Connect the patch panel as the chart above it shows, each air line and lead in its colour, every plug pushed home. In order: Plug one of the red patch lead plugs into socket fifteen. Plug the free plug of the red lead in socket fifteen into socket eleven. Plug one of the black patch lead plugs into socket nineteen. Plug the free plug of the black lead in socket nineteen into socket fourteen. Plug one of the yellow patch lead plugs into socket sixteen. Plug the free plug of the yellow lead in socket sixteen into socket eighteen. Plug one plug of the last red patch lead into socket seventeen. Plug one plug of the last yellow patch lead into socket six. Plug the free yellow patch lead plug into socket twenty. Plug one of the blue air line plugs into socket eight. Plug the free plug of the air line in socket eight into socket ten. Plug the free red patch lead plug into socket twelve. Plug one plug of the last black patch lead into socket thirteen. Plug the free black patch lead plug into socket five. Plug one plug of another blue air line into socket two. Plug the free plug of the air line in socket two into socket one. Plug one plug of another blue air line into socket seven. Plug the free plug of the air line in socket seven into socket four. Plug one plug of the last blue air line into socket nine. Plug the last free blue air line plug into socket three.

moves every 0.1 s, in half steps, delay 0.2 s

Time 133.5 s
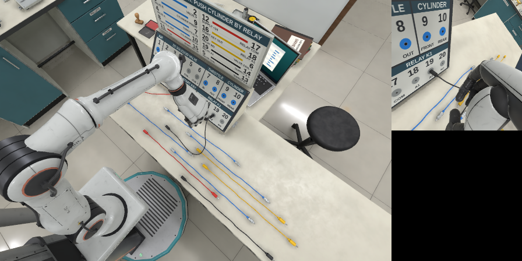C569 R480686334472596500590526464008t525546654i525588657m509562605r486557593l470556584e411585259

R461504498508474505500
R463508499508474503500
R463508499507474502500
R466508500507474502500
R468510501507474502500
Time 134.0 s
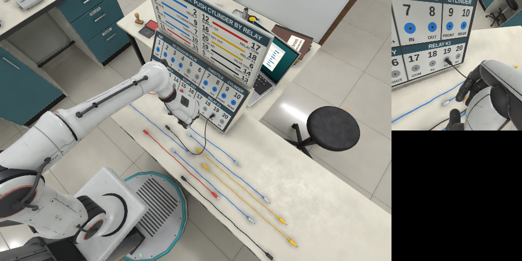C569 R469687334469595499595531490008t525546654i525588657m509562605r486557593l470556584e405582251

R470512501509474501500
R470514499509474501500
R470514499511474502500
R470518501513474501500
R474520499515476501500
